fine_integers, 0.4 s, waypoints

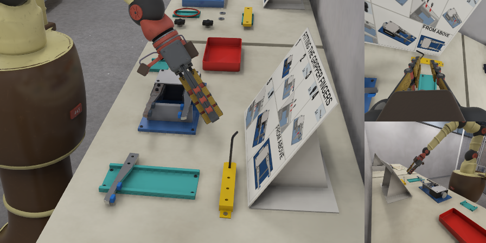R 688 -167 148, 62 -16 -77, 32 -84 43, 28. Base. Camera 984 -1097 691, -32 80 -50, 93 36 -1
68756,-16675,14799,26047,6465,8527,2801,0,0,0

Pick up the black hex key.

70194,-16485,15462,25519,11858,5066,2800,15,-22,0
